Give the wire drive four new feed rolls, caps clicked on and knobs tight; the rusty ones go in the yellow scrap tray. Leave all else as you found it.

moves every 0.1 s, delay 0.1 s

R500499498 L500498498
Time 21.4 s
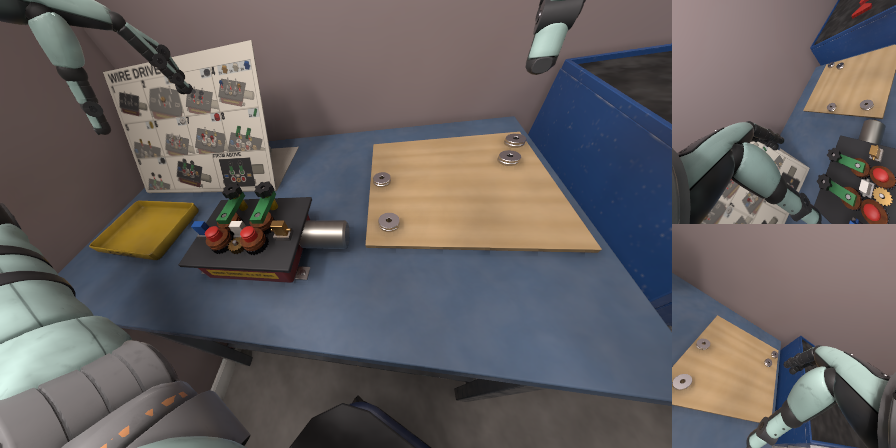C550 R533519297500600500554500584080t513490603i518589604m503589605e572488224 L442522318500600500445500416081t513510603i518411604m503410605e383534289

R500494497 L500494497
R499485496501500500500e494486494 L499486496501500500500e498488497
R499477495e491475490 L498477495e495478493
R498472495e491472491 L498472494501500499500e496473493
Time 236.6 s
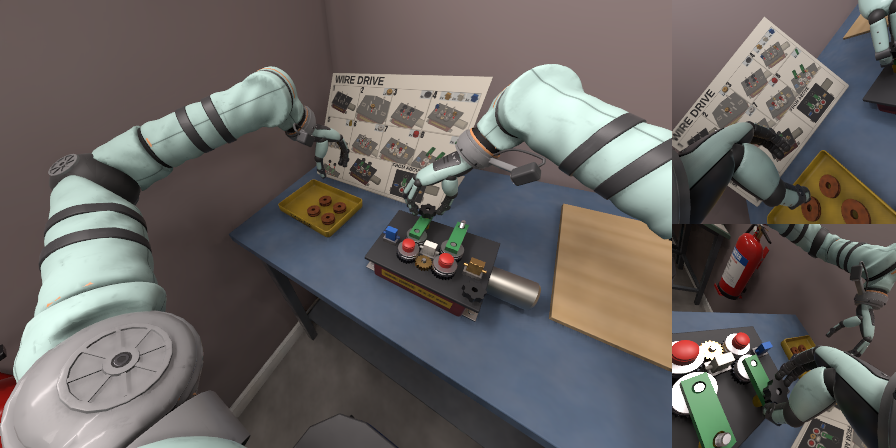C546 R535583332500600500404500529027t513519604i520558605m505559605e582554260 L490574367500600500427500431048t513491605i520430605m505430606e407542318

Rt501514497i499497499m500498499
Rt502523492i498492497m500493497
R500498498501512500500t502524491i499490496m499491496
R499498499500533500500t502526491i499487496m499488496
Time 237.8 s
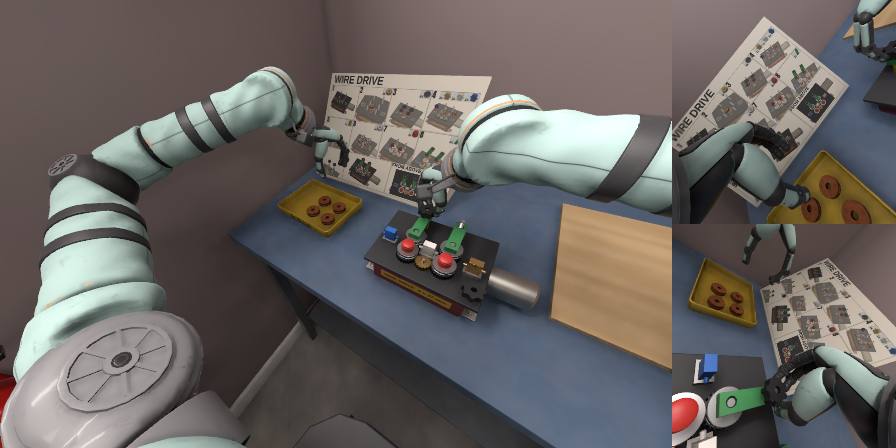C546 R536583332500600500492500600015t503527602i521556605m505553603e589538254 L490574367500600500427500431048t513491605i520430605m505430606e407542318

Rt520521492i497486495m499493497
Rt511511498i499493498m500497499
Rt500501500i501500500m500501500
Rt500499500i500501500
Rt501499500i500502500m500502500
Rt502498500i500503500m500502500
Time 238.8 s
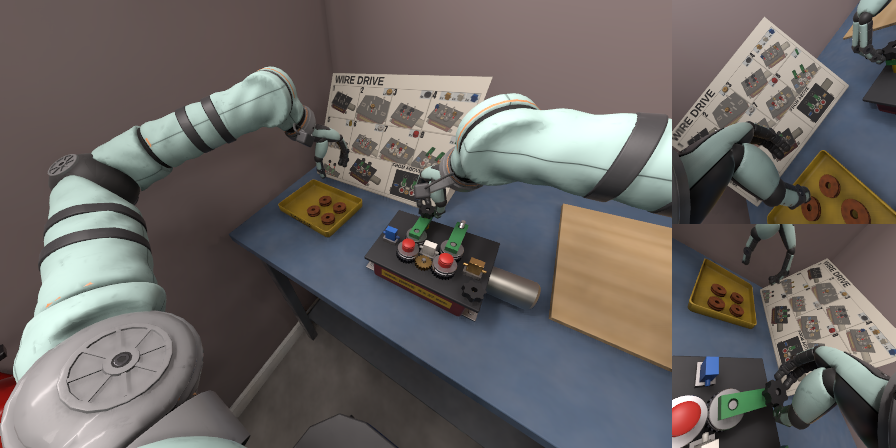C545 R535582332500600500493500600026t502521603i521561605m505559604e589537254 L490574367500600501427500431048t513491605i520430605m505430606e407542318

Rt507494501i499503500m500504501
Rt502500500
hold
R500497498m500499500
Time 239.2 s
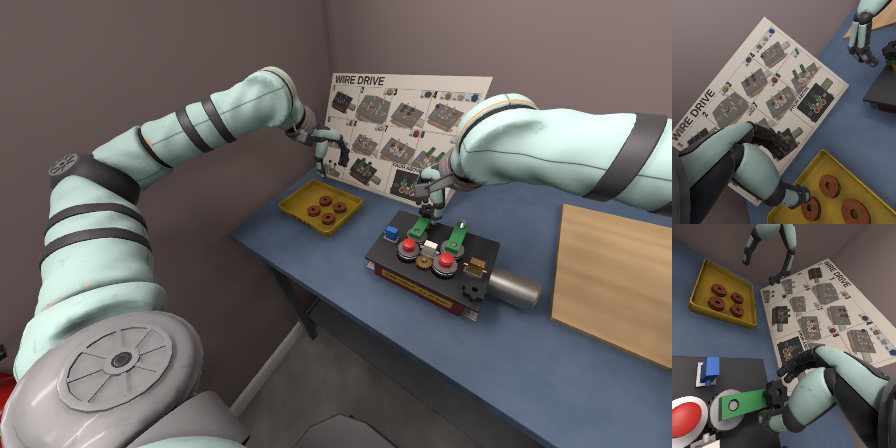C545 R535582332500600500493500600046t513509604i520568605m505569605e589537254 L490574367500600500427500431048t513491605i520430605m505430606e407542318

R500494498
R500491498
R500488498
R501485493500497500500
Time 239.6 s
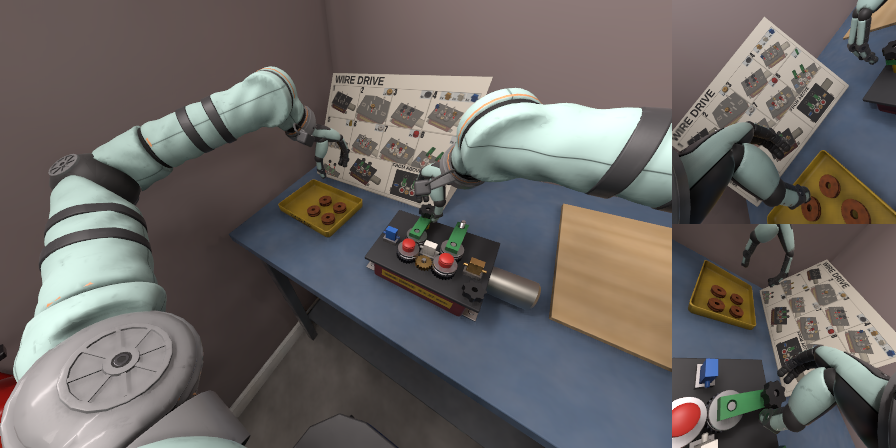C545 R535581332500600500493500600045t512510604i520568605m505568605e589536254 L490574367500600500427500431048t513491605i520430605m505430606e407542318

R503484485500490500500e511495491
R506488472500483500500
R508493459500476500500
R509497451500472500500
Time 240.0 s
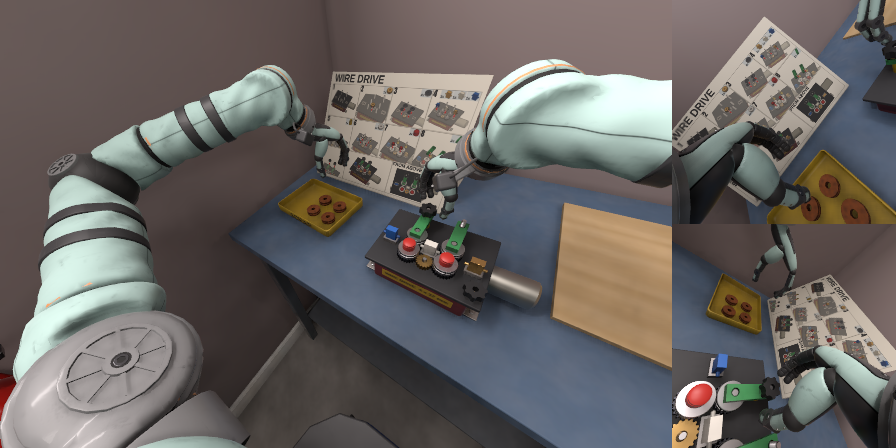C546 R536575325500600500478500598045t512511604i520568605m505568605e594534249 L490574366500600500427500431048t513491605i520430605m505430606e407542318

R510502447499471500500
R509506449499472500500
R508509455499472501500
R506511465499475501500
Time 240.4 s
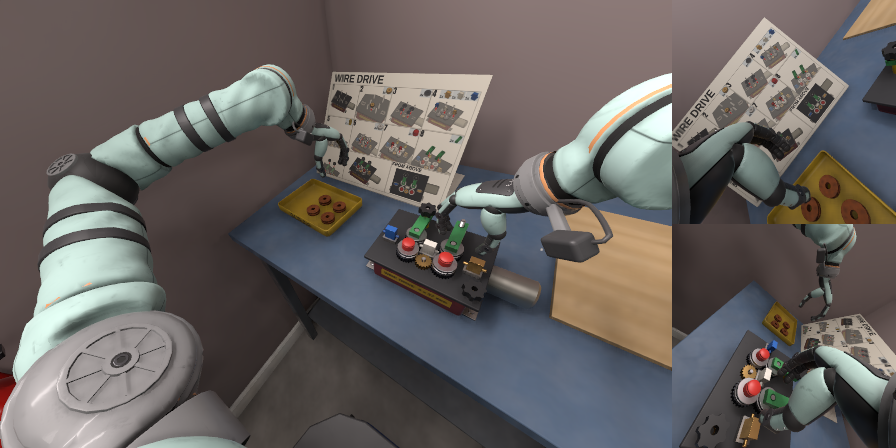C546 R540576304501600501440499580044t512511604i520568605m505568605e608540236 L490574366500600501427500431048t513491605i520430605m505430606e407542318

R504512477499481500500
R502511487498488500500
R501508494
R500505498
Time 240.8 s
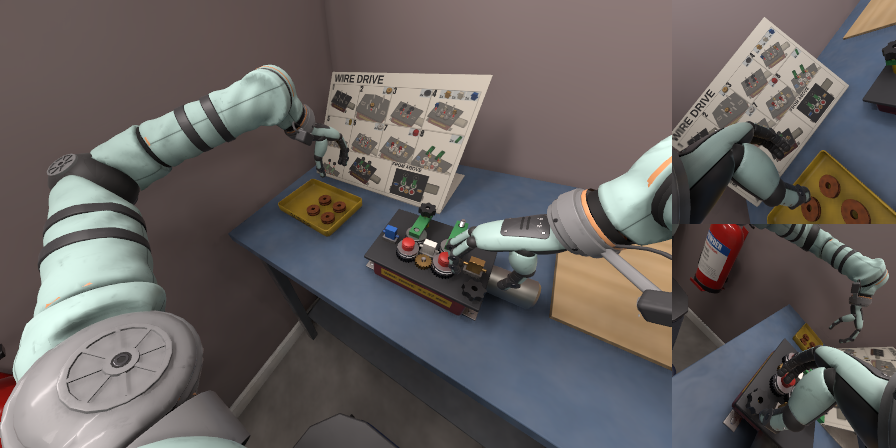C546 R542581293500600501420499559044t512511604i520568605m505568605e613548230 L490574367500600500427500431048t513491605i520430605m505430606e407542318

hold
hold
hold
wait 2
R501503498
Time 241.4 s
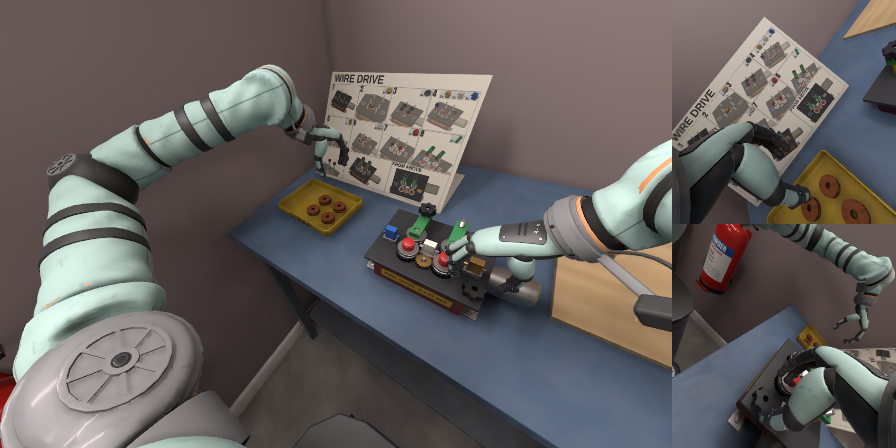C546 R542583293500600500419500559044t512511604i520568605m505568605e613549230 L490574367500600501427500431048t513491605i520430605m505430606e407542318

R501508498501501499500
R501512499
R501513499
R500510498
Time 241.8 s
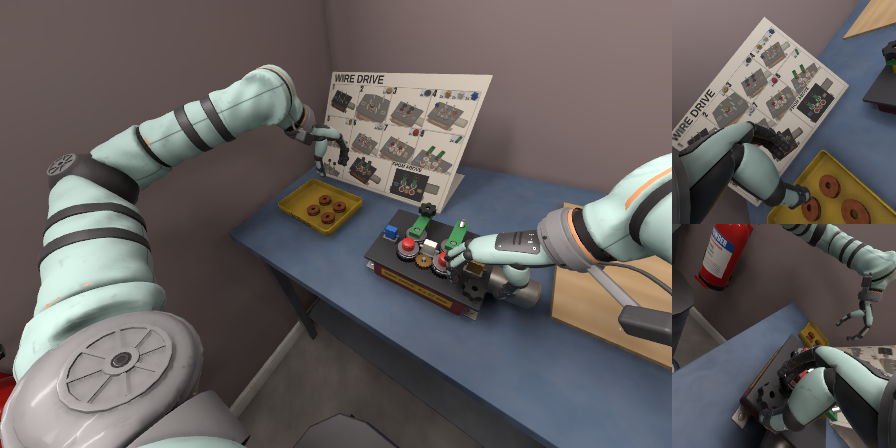C546 R542587293501600500420500560044t512511604i520568605m505568605e613551230 L490574367500600501427500431048t513491605i520430605m505430606e407542318

R500507498
R500505499
R501504500499500500500m499502500
R501502501
